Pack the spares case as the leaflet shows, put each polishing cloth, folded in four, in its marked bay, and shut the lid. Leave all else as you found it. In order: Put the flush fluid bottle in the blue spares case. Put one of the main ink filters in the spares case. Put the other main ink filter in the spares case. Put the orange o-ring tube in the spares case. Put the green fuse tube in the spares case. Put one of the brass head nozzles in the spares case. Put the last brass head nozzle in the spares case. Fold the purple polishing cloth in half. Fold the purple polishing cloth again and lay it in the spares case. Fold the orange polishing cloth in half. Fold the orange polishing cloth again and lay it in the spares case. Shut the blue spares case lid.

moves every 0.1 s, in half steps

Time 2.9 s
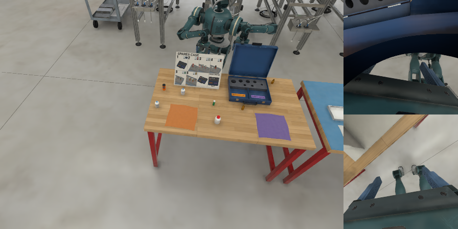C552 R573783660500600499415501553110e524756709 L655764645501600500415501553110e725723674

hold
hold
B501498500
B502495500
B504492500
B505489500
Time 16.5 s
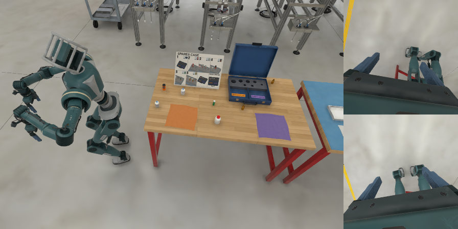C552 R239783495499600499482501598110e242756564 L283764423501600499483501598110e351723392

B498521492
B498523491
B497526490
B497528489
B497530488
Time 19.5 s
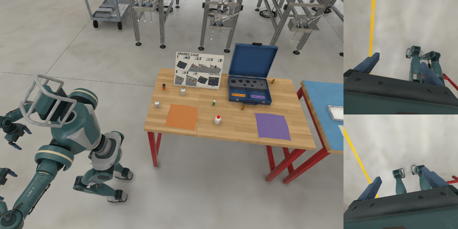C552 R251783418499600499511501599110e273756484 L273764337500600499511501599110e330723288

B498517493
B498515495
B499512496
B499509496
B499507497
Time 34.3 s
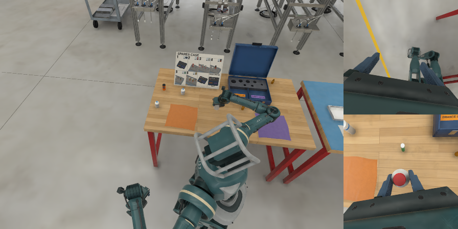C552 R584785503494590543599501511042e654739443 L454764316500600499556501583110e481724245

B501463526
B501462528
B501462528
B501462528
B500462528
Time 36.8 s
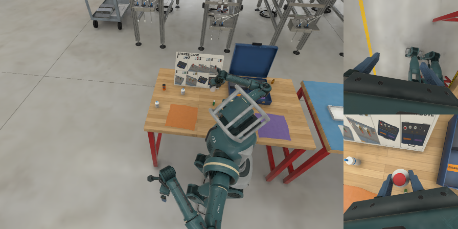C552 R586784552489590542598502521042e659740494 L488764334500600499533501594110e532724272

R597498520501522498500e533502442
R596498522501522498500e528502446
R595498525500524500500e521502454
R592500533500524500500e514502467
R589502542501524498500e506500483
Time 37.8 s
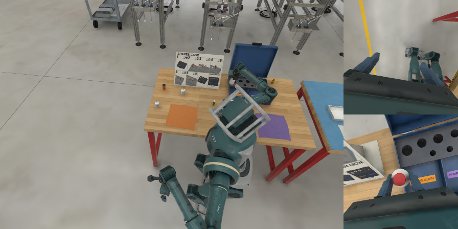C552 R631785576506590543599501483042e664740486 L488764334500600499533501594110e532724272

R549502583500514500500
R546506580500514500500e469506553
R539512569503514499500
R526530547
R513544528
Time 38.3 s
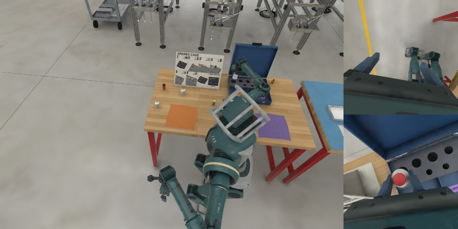C552 R643789594511590542596501471042e657741498 L488764334500600499533501594110e532724272

R504548512
R501542504500502500500
R498532499
R498522499
R498512499
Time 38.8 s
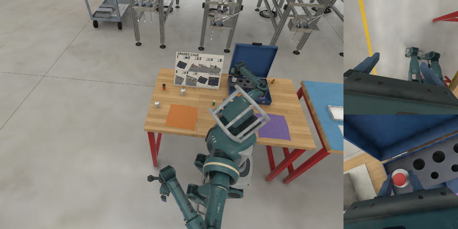C552 R643799596512590542596501470042e656744499 L488764334500600499533501594110e532724272

hold
hold
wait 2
R499500502
R499500504
R499502502
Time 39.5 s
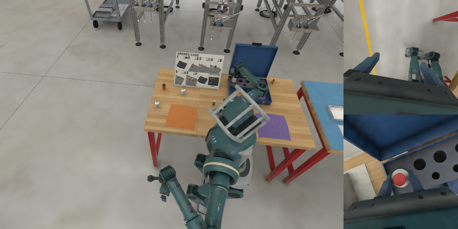C552 R643800596512590542596501470042e655744499 L488764334500600499533501594110e532724272

R500504500
R502504501
R502506501
R500508500
R501508498
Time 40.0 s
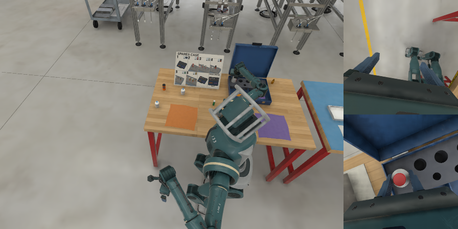C552 R643801597512590542596501470042e655744500 L488764334500600499533501594110e532724272

R501510498
R500514500
R499516502
R500516500
R501514498
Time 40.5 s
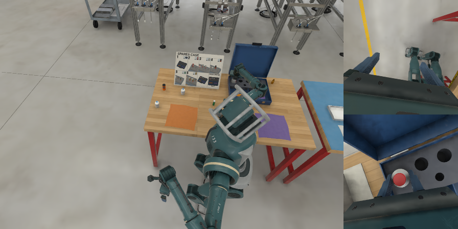C552 R643805596512590542596501470042e655745500 L488764334500600499533501594110e532724272

R500512500
R498508499
hold
hold
hold
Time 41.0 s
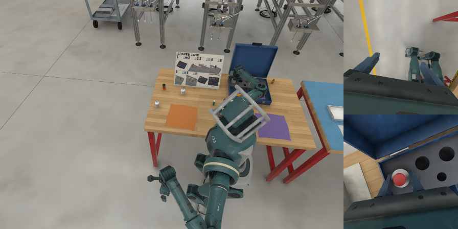C552 R643807596512590542596501470042e655746500 L488764334500600499533501594110e532724272

R502500501500500500514
R502500501500500500507
hold
hold
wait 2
R499484497
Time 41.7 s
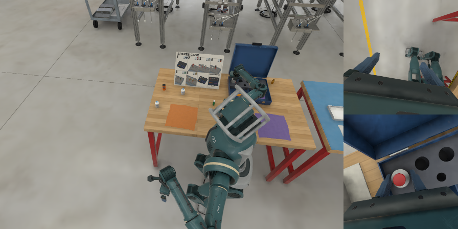C552 R643807596512590542596501470049e655746500 L488764334500600499533501594110e532724272

R499468496
R499452491
R496440486500498500500
R486430474500496500500e516486478
R474430459500494500506
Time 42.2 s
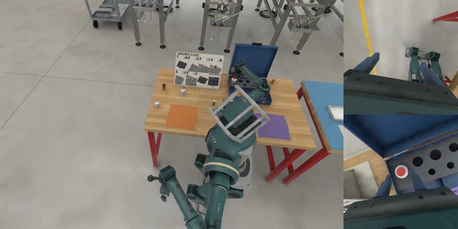C552 R641791592511590543596501472049e658742497 L488764334500600499533501594110e532724272

R459448441500490500500
R447468428500486500500
R441482422500486500500
R437486420497486501500
R436486422497484501500e516502467
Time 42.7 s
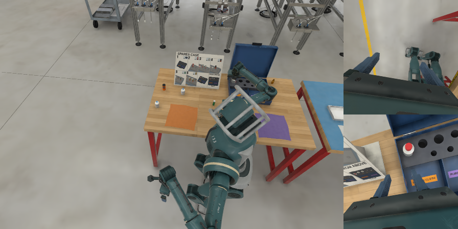C552 R626784572506590543599501484055e664739486 L488764333500600499533501594110e532723272

R432488427498484499500e512504477
R422492438500484500504
R412494454499482502500
R404498472497482501497
R400502488498482499500
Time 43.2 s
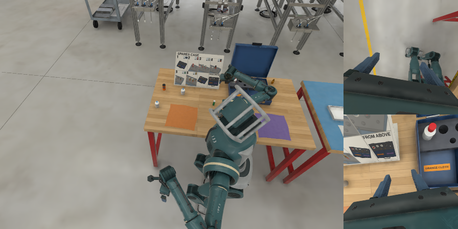C552 R604782560499590544600501500056e664739486 L488764333500600499533501594110e532723272

R398506500500482500500e464502566
R399506504499484502500e456504569
R400506507499484502500e450500569
R400506507500484500500e444498567
R400504507500484500500e439500565
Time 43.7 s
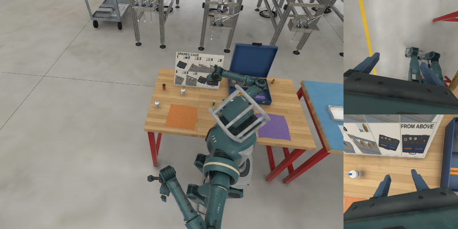C552 R577783561493590543599501515056e651738504 L488764334500600499533501594110e531724272

R399504509500484500504
R400504507500484500500
R400502507502484501500
R400504507502484501497
R400506507499482502500
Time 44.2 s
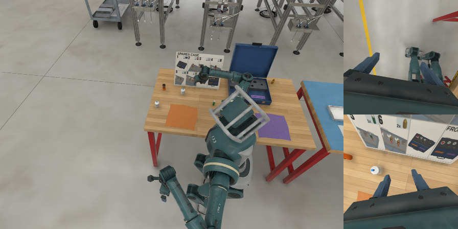C552 R550784562487590541596501529057e632738520 L488764333500600499533501594110e532724272

R400504507499482502500
R402502506500484500500
R407504505500486500500
R415510506502486501500e429500519
R436524507502488501500
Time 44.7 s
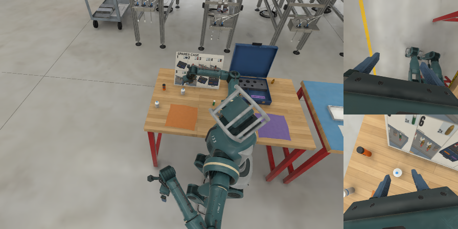C552 R525786564481590539591501542057e611740528 L488763333500600499533501594110e532724272

R458540504
R480548502
R494544500
R500534500
R500524500499498502500
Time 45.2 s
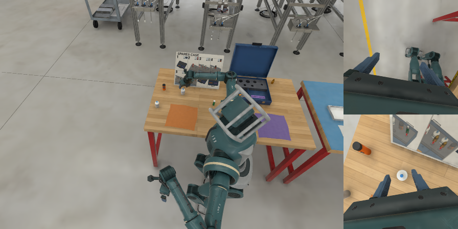C552 R521797564480590539590501544057e606741529 L488764334500600499533501594110e531724272

R500514500
R502504501500500500500
hold
hold
R500510500
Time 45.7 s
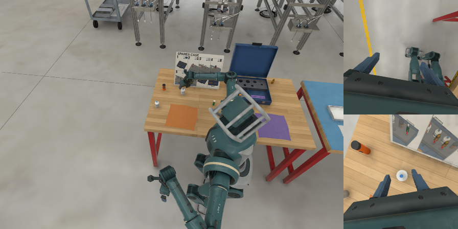C552 R521798564480590539590501544057e606741529 L488764333500600499533501594110e531724272

R500522500
R499532502
R497536501
R498536499
R500530500
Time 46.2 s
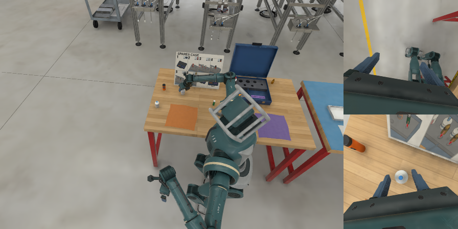C552 R521806564480590539590501544057e605742529 L488764334500600499533501594110e531724272

R500522500
R500516500
R500510500
R500504500
hold
hold
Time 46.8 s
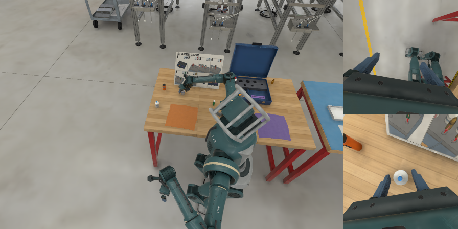C552 R521810564480590539590501544057e605743529 L488764333500600499533501594110e531724272

R500500500498500499494
hold
hold
R500498500500500500494
hold
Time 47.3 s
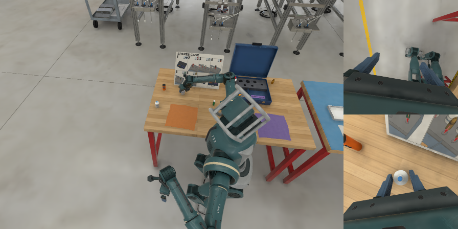C552 R521810564480590538590501544045e605743529 L488764333500600499533501594110e531724272

R500500500500500500494
hold
R500500500500500500494
R500500500
R500500500500500500494
hold
R500500500500500500494
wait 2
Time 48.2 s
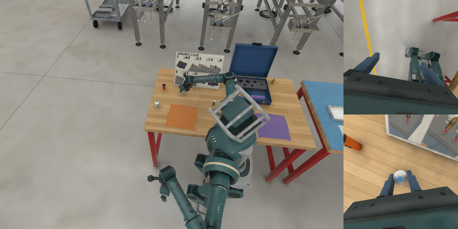C552 R521810564480590538590501544034e605743529 L488764333500600499533501594110e531724272

R500486500
R500470500
R500452500
R502438501
R506424500
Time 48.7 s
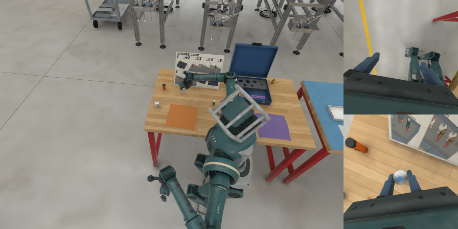C552 R521800564480590538590501544034e606742529 L488764334500600499533501594110e531724272

R516416497500502500500
R540424495500508500500
R563442495501512498500
R582466495500516500500e566494481
R594486493500518500500e576498476 Le503500499
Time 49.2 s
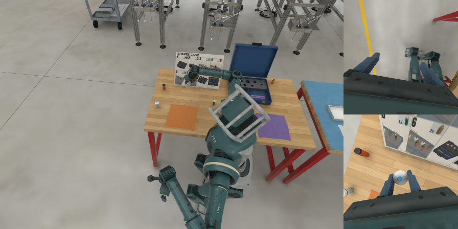C552 R531784563482590539592501539034e617739526 L488764333500600499533501594110e532724272

R598496492500518500500e579500469
R596496492500518500500e576498465
R598500492499518497500e574498460
R596498494498518499500e572500458
R596498492500516500500
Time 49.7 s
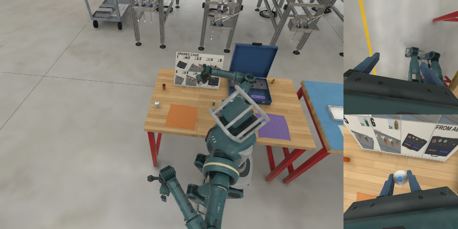C552 R560782562490590542598501521034e638739516 L488764334500600499533501594110e532723272

R596498492500516500500
R599500491501518498500
R598498492501518498500e562504439
R596498492500518500500e556508437
R596496492500518500500e551506435
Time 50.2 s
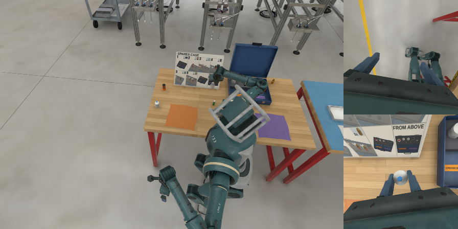C552 R586782560496590544600501506034e655739500 L488764333500600499533501594110e532723272

R596496492500518500500e545502433
R596496494498516499500e542504434
R597498496498516499500e535504436
R597500503500518500500e527504442
R595500515501518498500e521504452
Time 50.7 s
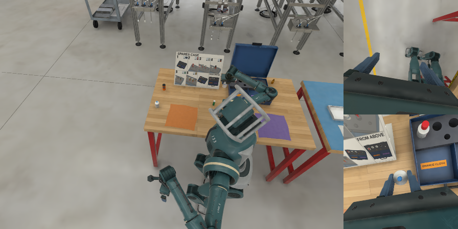C552 R613781559503590543599501490034e665740483 L488764334500600499533501594110e532723272

R591502526501518498500
R585506543500516500500
R581506554500514500500
R573506562500514500500
R570506567500514500500
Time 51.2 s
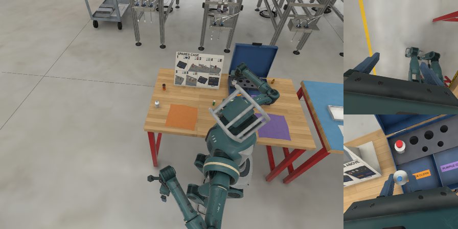C552 R633782568509590542597501477034e666740481 L488764334500600499533501594110e532723272

R567506568501514498500e485506535
R567504568503512499500
R566504570503512499500
R564504570502514501500
R556514562500514500500
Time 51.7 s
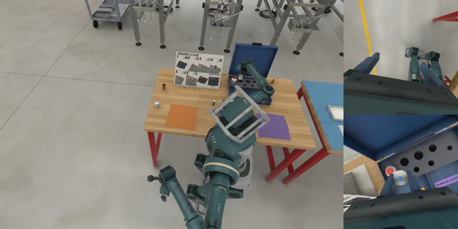C552 R652784587514590541594501465034e661741492 L488764333500600499533501594110e532723272

R549524553501510498500
R532538537501506498500
R515548522
R505548510
R499542502
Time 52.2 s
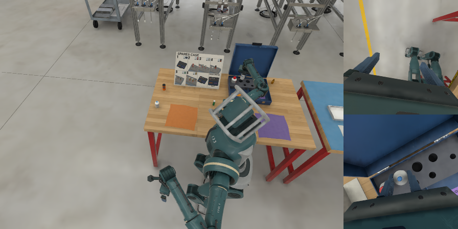C552 R661794597517590539591501459034e656744499 L488764334500600499533501594110e532723272

R498532499
R498522499
R500512500
hold
hold
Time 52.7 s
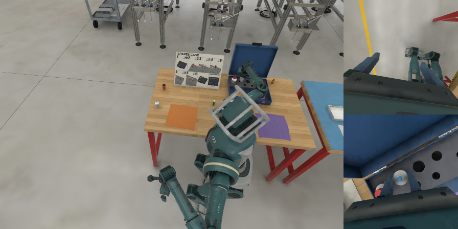C552 R661800597517590540591501459034e656746499 L488764334500600499533501594110e532723272

hold
hold
hold
R499500502
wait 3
R496500501
R492500504
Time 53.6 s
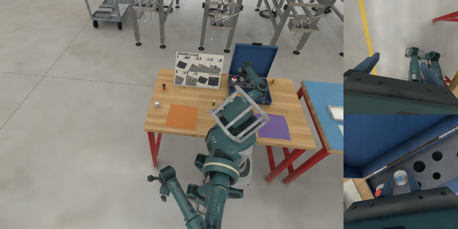C552 R661800597517590540591501459034e656746499 L488764333500600499533501594110e532723272

R493502502
R498504499
R500506500
R500506500
R500508500
